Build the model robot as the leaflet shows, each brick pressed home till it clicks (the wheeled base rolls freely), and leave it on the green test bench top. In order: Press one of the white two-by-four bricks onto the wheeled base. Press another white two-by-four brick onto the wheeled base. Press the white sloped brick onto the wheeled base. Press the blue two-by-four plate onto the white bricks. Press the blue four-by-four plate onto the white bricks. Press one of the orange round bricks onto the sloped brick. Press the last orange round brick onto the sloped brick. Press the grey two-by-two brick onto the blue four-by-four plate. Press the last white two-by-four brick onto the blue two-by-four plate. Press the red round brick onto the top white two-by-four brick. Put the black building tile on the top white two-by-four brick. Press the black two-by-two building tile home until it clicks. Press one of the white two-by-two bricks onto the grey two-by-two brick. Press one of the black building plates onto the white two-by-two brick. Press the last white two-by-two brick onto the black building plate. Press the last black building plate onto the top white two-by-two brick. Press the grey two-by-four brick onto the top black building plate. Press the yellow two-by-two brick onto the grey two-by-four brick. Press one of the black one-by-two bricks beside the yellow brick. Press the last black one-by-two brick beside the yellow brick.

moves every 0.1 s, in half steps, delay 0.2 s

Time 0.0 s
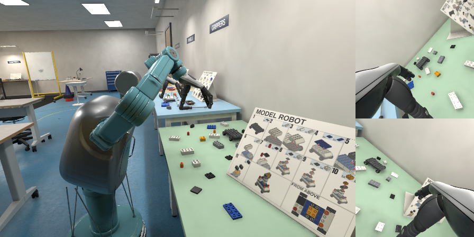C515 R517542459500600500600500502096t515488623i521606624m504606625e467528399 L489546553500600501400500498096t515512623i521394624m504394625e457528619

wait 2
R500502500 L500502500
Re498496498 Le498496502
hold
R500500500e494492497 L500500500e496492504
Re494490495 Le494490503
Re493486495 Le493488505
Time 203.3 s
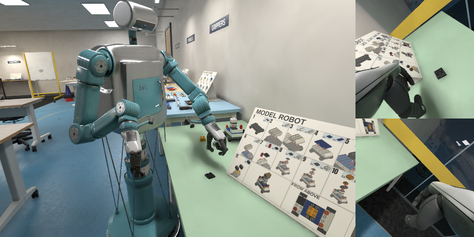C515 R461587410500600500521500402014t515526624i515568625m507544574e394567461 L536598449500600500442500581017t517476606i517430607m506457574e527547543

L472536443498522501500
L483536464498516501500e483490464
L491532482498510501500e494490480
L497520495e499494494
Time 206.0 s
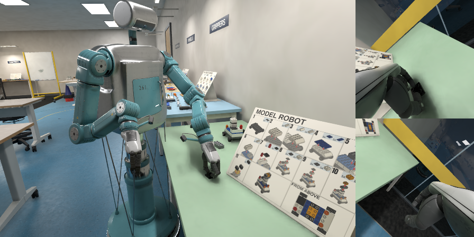C515 R461587410500600500521500402014t515526624i515568625m507544574e394567461 L529611436500600500458500591008t517470606i518438607m506457571e521543528

Li500503499m500500497
Lt501498498i501504498m500500497
L500490500500498500500t501497498i501505498m500500497
L501470502500494500500t500496498i501506498m500500497e522484502
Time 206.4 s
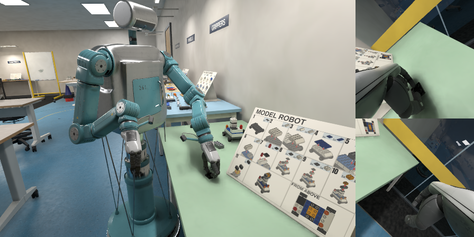C515 R461587410500600500521500402014t515526624i515568625m507544574e394567461 L529611436500600500458500591008t517470606i518438607m506456568e521543528

L504444503500488500500t500498499i501504499e533474507
L505422509500482500500t499499499m500499498e535476511
L509408520500478500500m500499499e534480518
L517404532500474500500t499498498i500504497e535478524
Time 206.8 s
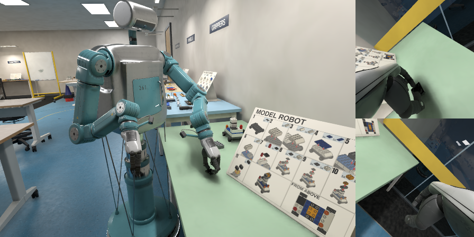C515 R461587410500600500521500402014t515526624i515568625m507544574e394567461 L530603436500600500452500588007t518469606i518438608m506456564e527539530

L525408548500472500500t500497498i501505497
L531418563503472501500t500496498
L538430575503472501500i501506497m500499499
L542444584501472502500t500495497i501507496
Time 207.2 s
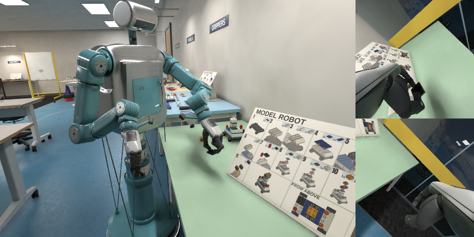C515 R461587410500600500521500402014t515526624i515568625m507544574e394567461 L534583445500600499437501577008t518469606i518438608m506456564e535536538

L545456589500472500500e535490565
L546468595502472499500t500493497i502508497e530490570
L547478597503472501500e523494574
L550484598503470501500e518494577
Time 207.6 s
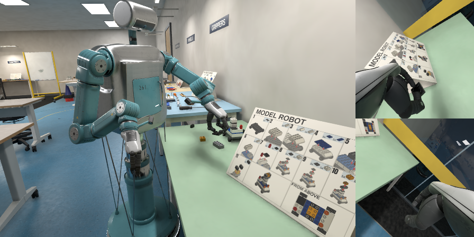C515 R461587410500600500521500402014t515526624i515568625m507544574e394567461 L542571463500600499422501562008t518469606i518438608m506455563e542534552

L550490598503470501500e514494578
L550496598500472500500e509492581
L548500599500472500500
L549500601503472501500t500494497
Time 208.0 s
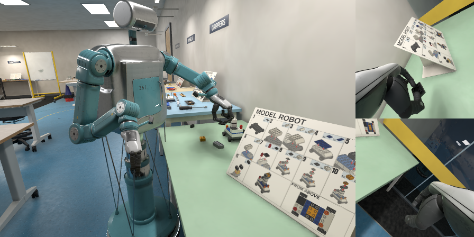C515 R461587410500600500521500402014t515526624i515568625m507544574e394567461 L553568484500600499410500544008t518469607i519438608m506455563e545532570

L548502599503472501500t500497498i500505497
L550504598502472499500i500505498m500501501
L550504598500472500500e490474580
L548506599500472500500m500501502e488468576
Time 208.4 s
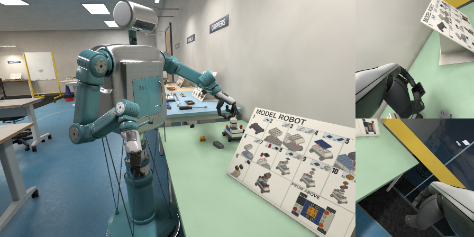C515 R461587410500600500521500402014t515526624i515568625m507544574e394567461 L563569506500600500403500525008t518469607i518438608m506455563e543530587

L546510595502472499500e481476571
L544514592502474499500e477480564
L541518582500476500500
L534522568500480500500
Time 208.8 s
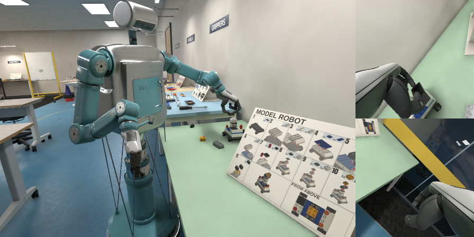C515 R461587410500600500521500402014t515526624i515568625m507544574e394567461 L573570527500600500400500504008t518469607i518438608m506456565e539524603

L524526546502484499500
L511530521502490499500
L504524507
hold
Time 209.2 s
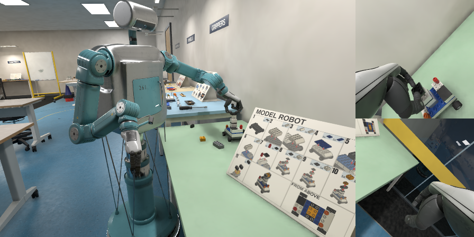C515 R461587410500600500521500402014t515526624i515568625m507544574e394567461 L579575539500600500400500490008t518469607i518438608m506456565e537522609

L498502501
hold
hold
L499500498
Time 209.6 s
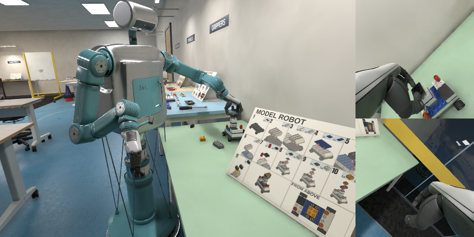C515 R461587410500600500521500402014t515526624i515568625m507544574e394567461 L579578540501600500401501489008t518469607i518438608m506456565e536523609

L499502498502504499500
L497504499502506499500
L497510499
L500512500
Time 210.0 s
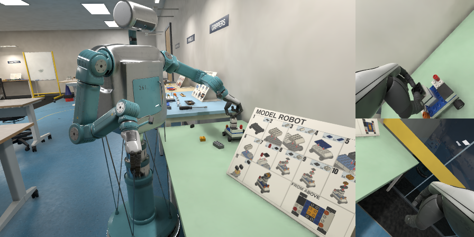C515 R461587410500600500521500402014t515526624i515568625m507544574e394567461 L579578540501600501400501492008t518469607i518438608m506456565e536523609

L500514500
L500514500
L500518500i501505497
L498518501i501506497
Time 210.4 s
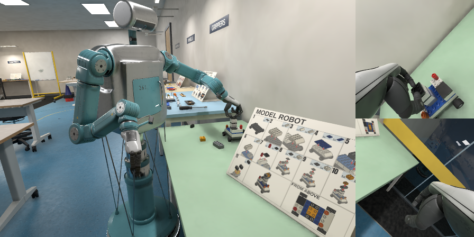C515 R461587410500600500521500402014t515526624i515568625m507544574e394567461 L579580540502600501400502492008t518469606i518438608m506456565e536524609

L498516501t500496499i501507497m500499499
L499516503i501508497
L499518503t500495498m500499498
Lt500494498i502509496
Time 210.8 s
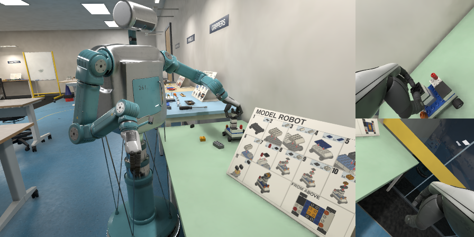C515 R461587410500600500521500402014t515526624i515568625m507544574e394567461 L579581539502600501400502492008t518469606i518438607m506455564e536524609

L498518501
hold
L499518503
hold
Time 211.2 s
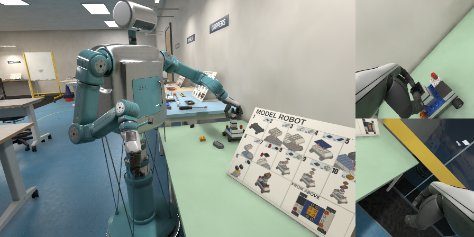C515 R461587410500600500521500402014t515526624i515568625m507544574e394567461 L579581539502600500400502492008t518469606i518438607m506455563e536525609

Lt500493497i501508497
hold
L501504502500500500500t500497499i500504499
L501508502501500502500t501500500i501500500
L499510503t500501500i500499500
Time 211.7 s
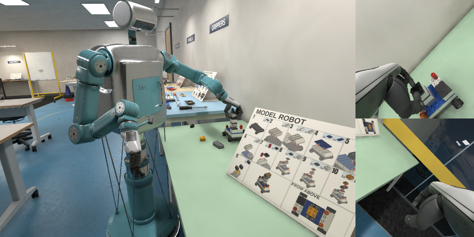C515 R461587410500600500521500402014t515526624i515568625m507544574e394567461 L579581539502600500400502492008t518469606i518437607m506455563e536524609

L499506503t500502500i500498500
Lt500503501i500497501
L500504500t500504501i500496500
L500496500t499507501i499492501m500501504
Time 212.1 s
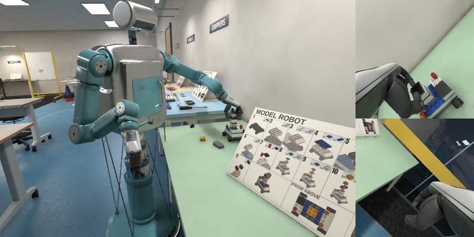C515 R461587410500600500521500402014t515526624i515568625m507544574e394567461 L579582540501600501400501492009t518470605i518437606m506455563e536524609

L500484500t499508501i498492501m500502507
L500472500t499505501i499496501m500502507
L500466500t499500500i499500500m500500506
L500474500t500498500i500501500m500500505
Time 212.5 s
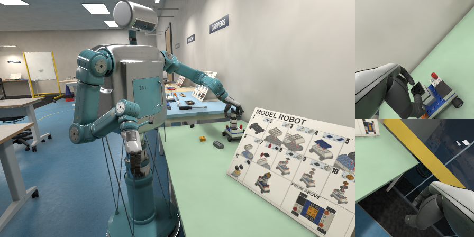C515 R461587410500600500521500402014t515526624i515568625m507544574e394567461 L579579540501600501400501492020t517477606i517429607m506456568e536523609

L500488500i500501500
hold
hold
hold
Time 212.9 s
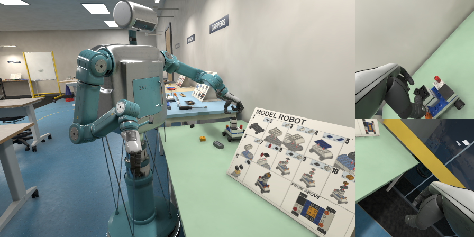C515 R461587410500600500521500402014t515526624i515568625m507544574e394567461 L579575540501600501400501492018t517476606i517430607m506457574e536522609

Lt500501501i500499502m500500501
Lt501506509i500492511m499499512
Lt502518516i501479517m498486535
Lt499529515i504471513m499463546
Lt500528507i505478505m501443536
Lt498518501i506490501m502458517
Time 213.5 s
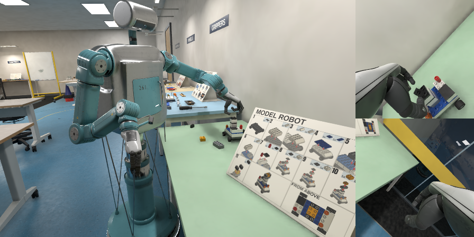C515 R461587410500600500521500402014t515526624i515568625m507544574e394567461 L579575540501600501400501492041t519488620i517413623m505451600e536522609

Lt498508499i504495499m502473502
Lm501488499
Lm500493499
L494500492500506500500t499494501i500508501m500504499
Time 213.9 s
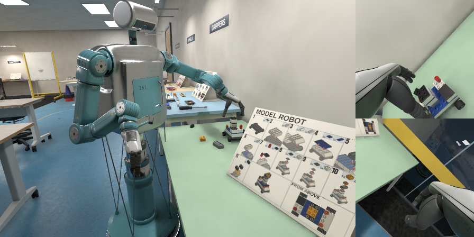C515 R461587410500600500521500402014t515526624i515568625m507544574e394567461 L579575540501600501400501492096t516512623i523396625m507399626e536522609

L480500479501518502500t499491501m500510500
L470502469501530502500t500492501i500507501m500505500
L467502463500534500500t500497500i500501500
L464504462500536500500t500496501i500503500m500502500
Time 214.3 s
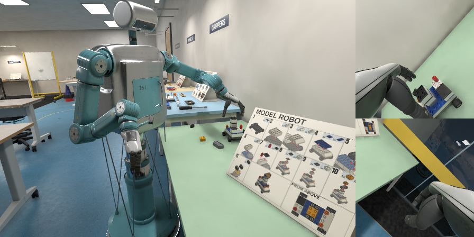C515 R461587410500600500521500402014t515526624i515568625m507544574e394567461 L576575537500600501400500501088t515505624i524403625m507402625e536522609

L463506461500536500500t500499500i500501500m500502500
L463508461500536500500t500497500
L463510461500536500500t500492500i500503500m500503500
L464514462499536503500t500499500i500501500m500501500
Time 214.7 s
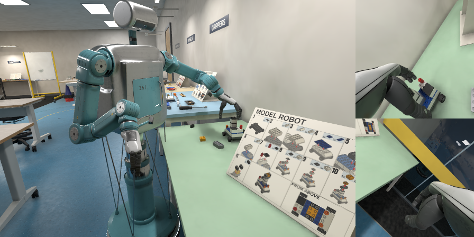C515 R461587410500600500521500402014t515526624i515568625m507544574e394567461 L569576528501600501404501528082t515501625i524405626m507403625e536524608

L464516462499536503500t500503500m500501500
L467520463500536500500i500498500e504504491
L468524465500536500500
L471528468498536501500
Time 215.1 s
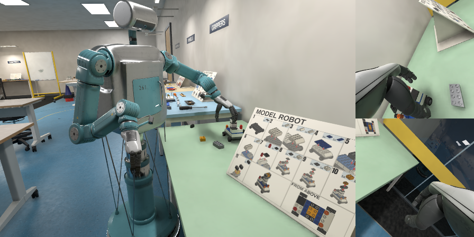C515 R461587410500600500521500402014t515526624i515568625m507544574e394567461 L561579520501600501415500552080t515500625i524406626m507405625e537526606

L471534470498536501500
L475538475500536500500
L479542477501536502500
L486546482499534503500
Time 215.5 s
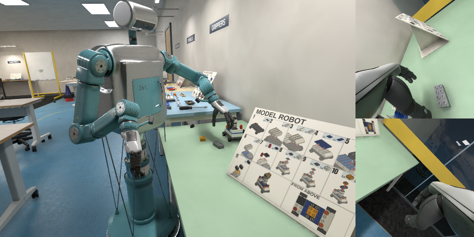C515 R461587410500600500521500402014t515526624i515568625m507544574e394567461 L555586513501600501432500573082t515501625i524405626m507405625e537528604

L492550489498534501500
L493548495498532501500
L496540497498524501500
L499526498500514500500
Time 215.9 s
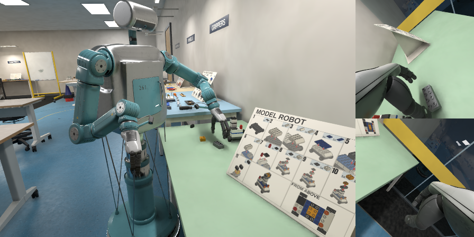C515 R461587410500600500521500402014t515526624i515568625m507544574e394567461 L552597510500600500456500590082t515501625i524405626m507405625e537530602

L500512500500506500500
hold
hold
hold
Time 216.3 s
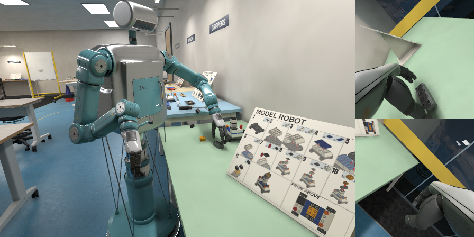C515 R461587410500600500521500402014t515526624i515568625m507544574e394567461 L552600509500600500462500593082t515501625i524405626m507405625e537530601

L498514501t500497500i500504500m500505500
L498528501
L500534500t500497500i500504500m500505500
L500528500t500497500i500504500m500505500
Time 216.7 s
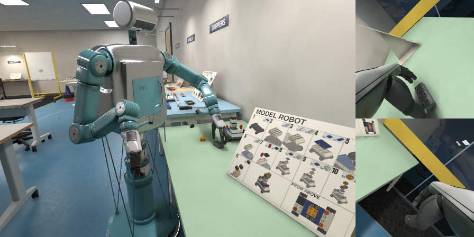C515 R461587410500600500521500402014t515526624i515568625m507544574e394567461 L552603510500600500462500592076t515499625i524408626m506409625e536532601

L498518501t500497500i500504500m500505500
Lt500497500i500504500m500505500
Lt500497500i500504500m500505500
Lt500497500i500504500m500505500
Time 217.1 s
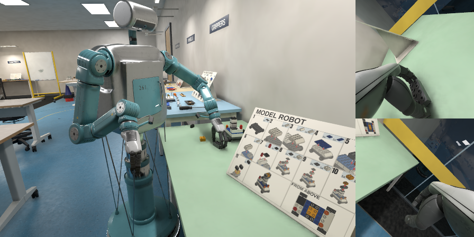C515 R461587410500600500521500402014t515526624i515568625m507544574e394567461 L551608510500600500462500592068t515496625i523413626m506414625e535534600

Lt500497500i500504500m500505500
Lt500501500i500504500m500501500
L500496500i500505500
L502478499500494500500i500505500m500499500
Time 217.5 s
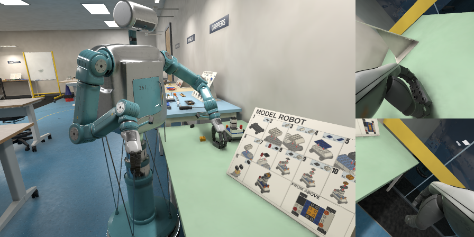C515 R461587410500600500521500402014t515526624i515568625m507544574e394567461 L551607510500600500462500592062t515495625i523417626m506418626e535534600

L503460501500486500500i501500500m500501500
L501444502500476500500t501482499i500506499m500508498
L501436502500468500500t502465496i499514498m500516496
L504432503500464500500t503456490i498521496m499521494e506486503
